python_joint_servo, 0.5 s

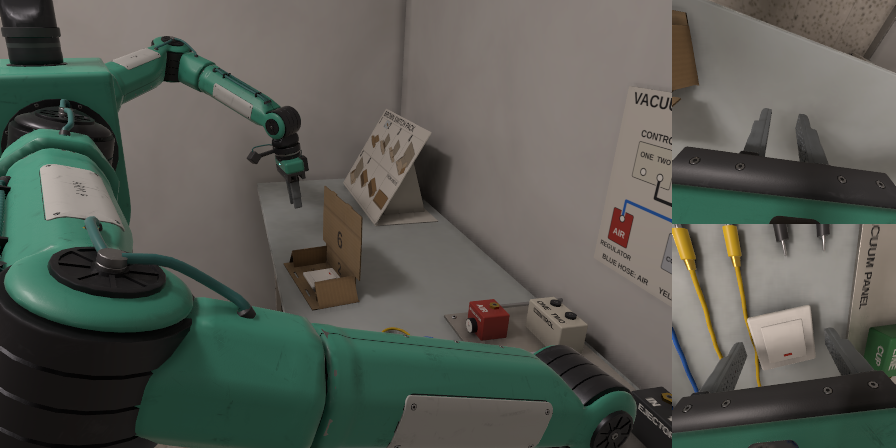R joints 76 89 -95 86 -89 62 -86, 473 -695 43, 14 -1 -99, 98 -12 14, 91. L joints 108 52 -123 111 87 -63 53, 565 278 106, 14 -1 -99, 9 100 0, 29. Torso joints 680. Base. Camera 117 -922 541, 40 84 -36, 91 -42 1
right.servo_j([1.328, 1.561, -1.664, 1.502, -1.552, 1.087, -1.507])
right.gripper.move(0.091)
left.servo_j([1.879, 0.905, -2.151, 1.940, 1.510, -1.106, 0.930])
left.gripper.move(0.029)
torso.move(0.680)
base.move(0.000, 0.000, 0.000)

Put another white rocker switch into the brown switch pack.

right.servo_j([1.303, 1.544, -1.677, 1.483, -1.548, 1.050, -1.510])
